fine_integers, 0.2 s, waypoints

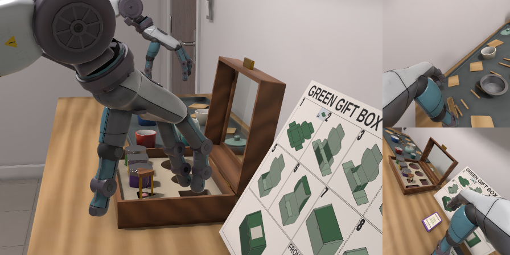R 647 -565 165, 0 0 -100, 85 53 0, 119, tips 21 -14 152, 30 130 154, 6 130 155. L 830 617 109, 2 -2 -100, -98 18 -2, 100, tips 21 2 153, 30 -118 155, 6 -118 155. Base. Camera 582 -1235 423, 17 95 -26, 98 -17 1
64718,-56466,16476,-15240,-27456,48,11900,2134,-1351,15194,2992,12961,15360,578,13029,15450,83013,61692,10926,-20030,24145,-363,9993,2108,229,15327,2970,-11821,15485,568,-11785,15484,0,0,0

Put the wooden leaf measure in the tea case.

64720,-56463,16455,-15234,-27450,50,11900,2125,-1344,15195,2996,12954,15362,572,13022,15453,83402,63721,8688,-19928,24090,-244,10129,2117,307,15330,2966,-11897,15483,572,-11881,15482,-1,4,0
